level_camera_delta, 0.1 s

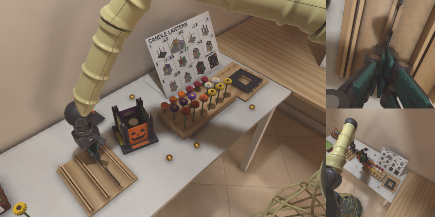R -273 834 548, 0 100 0, -73 0 -68, 2. Base. Camera 878, 0 73 69, 100 0 0

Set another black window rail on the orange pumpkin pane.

R500496500500500500498 B500500500
